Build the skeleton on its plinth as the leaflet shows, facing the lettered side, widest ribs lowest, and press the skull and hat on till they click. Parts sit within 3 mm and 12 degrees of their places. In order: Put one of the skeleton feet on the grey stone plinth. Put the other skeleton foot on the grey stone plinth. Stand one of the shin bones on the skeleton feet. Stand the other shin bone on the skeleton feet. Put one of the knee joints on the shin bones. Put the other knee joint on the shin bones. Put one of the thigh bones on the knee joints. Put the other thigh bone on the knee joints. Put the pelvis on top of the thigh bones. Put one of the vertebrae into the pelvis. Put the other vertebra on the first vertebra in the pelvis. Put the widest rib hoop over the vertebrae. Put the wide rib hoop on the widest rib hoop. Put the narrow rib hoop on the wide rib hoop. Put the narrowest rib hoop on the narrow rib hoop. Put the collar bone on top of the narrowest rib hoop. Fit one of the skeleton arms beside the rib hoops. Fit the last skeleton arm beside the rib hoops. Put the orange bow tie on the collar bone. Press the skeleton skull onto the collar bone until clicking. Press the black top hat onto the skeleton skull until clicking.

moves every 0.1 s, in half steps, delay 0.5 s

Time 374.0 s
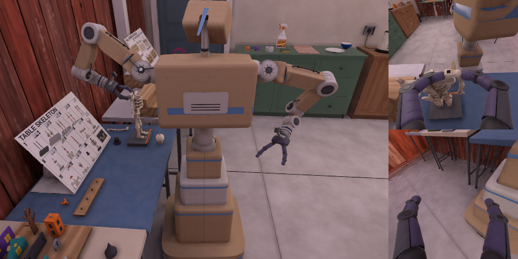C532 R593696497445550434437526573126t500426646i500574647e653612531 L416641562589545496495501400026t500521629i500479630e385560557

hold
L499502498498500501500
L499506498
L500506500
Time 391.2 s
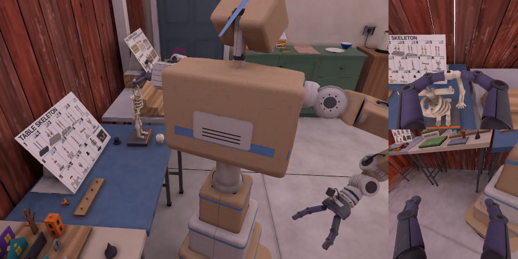C532 R595681384422550463473526593126t500426646i500574647e664597389 L413631592405532505504498600025t500521629i500479629e505604538

hold
hold
hold
hold
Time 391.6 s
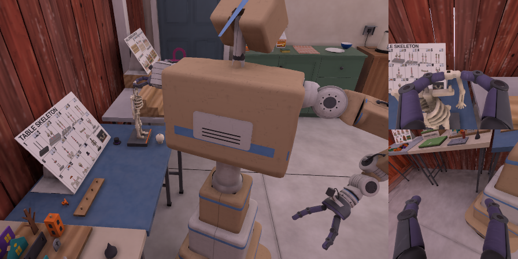C532 R595681384422550463473526593126t500426646i500574647e664597389 L413634592402517506505497600025t500521629i500479629e505613535

hold
L496498498
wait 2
L499508498
L499518498497500499500
L497516499
L496510498
L496506498
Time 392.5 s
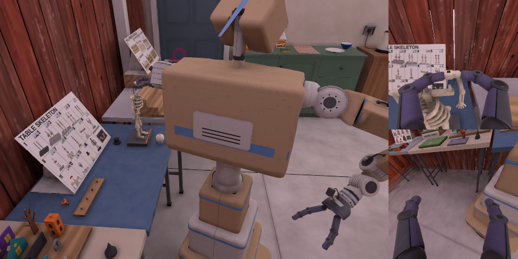C532 R595681384422550463473526593126t500426646i500574647e664597389 L413634592401515506506497600025t500521629i500479629e504614534

L497504499
L497504499
L497504499
L498504497
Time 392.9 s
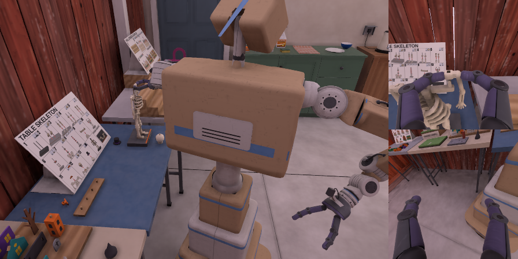C532 R595681384422550463473526593126t500426646i500574647e664597389 L413638592401516506506498600025t500521629i500479629e504615534

L498504497
L497504499
L497504499
hold
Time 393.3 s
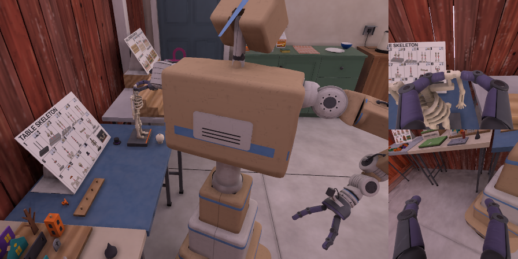C532 R595681384422550463473526593126t500426646i500574647e664597389 L413639592401516506506498600025t500521629i500479629e503615534

hold
L499506498
L499512498497502499500
L499514498
